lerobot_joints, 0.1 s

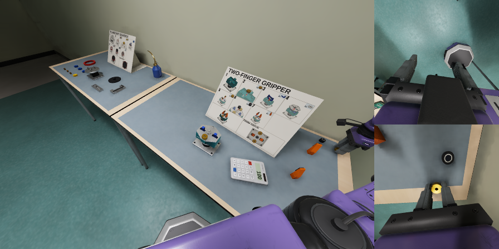R joints 81 95 90 40 65 102 -130, 240 -827 819, -1 0 -100, 69 -72 -1, 25. L joints 167 79 43 96 -3 -162 87, 399 480 1075, 0 0 -100, 0 -100 0, 94. Torso joints 640. Base. Head -15 48. Camera 126 -21 1355, 65 -17 -74, -26 -97 0
{"right_j1.pos": 80.6, "right_j2.pos": 94.9, "right_j3.pos": 90.1, "right_j4.pos": 40.3, "right_j5.pos": 65.2, "right_j6.pos": 102.5, "right_j7.pos": -130.3, "right_grip.pos": 27, "left_j1.pos": 167.0, "left_j2.pos": 79.5, "left_j3.pos": 42.6, "left_j4.pos": 95.8, "left_j5.pos": -2.9, "left_j6.pos": -161.6, "left_j7.pos": 86.7, "left_grip.pos": 100, "t1.pos": 640.2, "forward.pos": 0.0, "left.pos": 0.0, "turn_left.pos": 0.0, "pan.pos": -15.0, "tilt.pos": 48.0}

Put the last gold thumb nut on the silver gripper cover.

{"right_j1.pos": 82.1, "right_j2.pos": 98.5, "right_j3.pos": 95.6, "right_j4.pos": 45.7, "right_j5.pos": 57.4, "right_j6.pos": 109.0, "right_j7.pos": -133.9, "right_grip.pos": 0, "left_j1.pos": 167.2, "left_j2.pos": 79.6, "left_j3.pos": 42.5, "left_j4.pos": 95.9, "left_j5.pos": -2.8, "left_j6.pos": -161.8, "left_j7.pos": 86.8, "left_grip.pos": 100, "t1.pos": 640.3, "forward.pos": 0.0, "left.pos": 0.0, "turn_left.pos": 0.0, "pan.pos": -15.0, "tilt.pos": 48.1}
